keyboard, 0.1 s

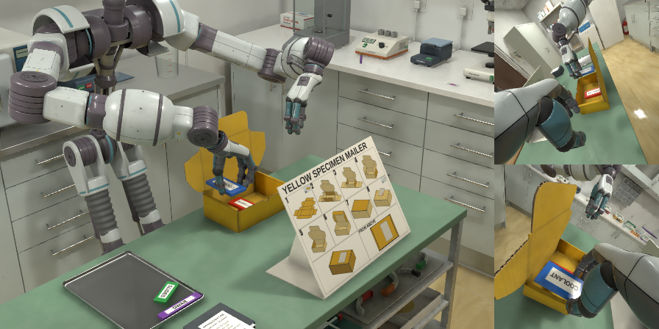R -64 888 1768, -1 100 2, 75 0 67, 52, tips 21 20 153, 30 93 154, 6 93 154. L 139 820 2044, -4 100 -8, 42 9 91, 44, tips 21 -26 153, 30 -90 155, 6 -90 154. Base. Camera 1905, -1 42 91, 100 2 0

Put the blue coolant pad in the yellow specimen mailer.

R> d9 f2 w10 q1 x15
